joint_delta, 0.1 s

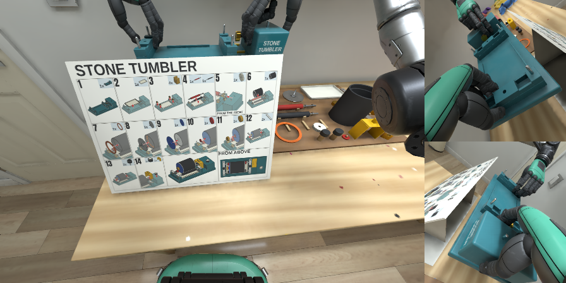R joints 105 17 -33 45 93 -111 -60, 620 -123 264, -3 16 -99, -11 98 16, 64, tips 15 6 125, 23 85 125, 6 85 125, -10 43 56, -22 42 51. L joints 118 35 -75 54 126 -90 -56, 632 168 254, 1 -16 -99, -11 98 -16, 18, tips 15 -30 124, 21 -63 126, 4 -63 125, -12 -64 122, -28 -59 110. Torso joints 141. Base. Head 0 34. Camera 205 3 371, 64 0 -76, 0 -100 0

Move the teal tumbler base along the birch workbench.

R499505506507506499506485t504550487i499476497m500475493r500499500l501500500 L501505501511500505507485t505459478i499527488m501513494r501510496l500500500 T501 B503462499
